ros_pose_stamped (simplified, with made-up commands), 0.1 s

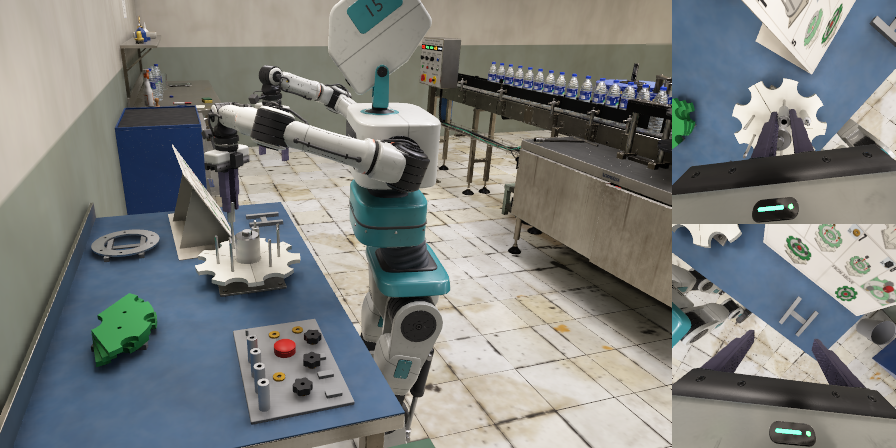R 360 -380 259, 0 0 -100, 66 -76 0, 108. L 479 -44 194, 0 0 -100, -61 -79 0, 21. Base. Camera 324 1375 699, -9 -92 -37, -100 10 1
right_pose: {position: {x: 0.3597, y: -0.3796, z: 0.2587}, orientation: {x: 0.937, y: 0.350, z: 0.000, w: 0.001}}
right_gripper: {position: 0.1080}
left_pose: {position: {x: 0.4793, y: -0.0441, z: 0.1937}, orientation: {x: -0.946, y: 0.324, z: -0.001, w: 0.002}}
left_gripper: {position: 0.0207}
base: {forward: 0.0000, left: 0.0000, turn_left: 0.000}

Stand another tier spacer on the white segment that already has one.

right_pose: {position: {x: 0.3597, y: -0.3796, z: 0.2586}, orientation: {x: 0.937, y: 0.350, z: 0.000, w: 0.001}}
left_pose: {position: {x: 0.4793, y: -0.0441, z: 0.1607}, orientation: {x: -0.946, y: 0.324, z: -0.001, w: 0.002}}
left_gripper: {position: 0.0000}
base: {forward: -0.0002, left: 0.0000, turn_left: 0.000}
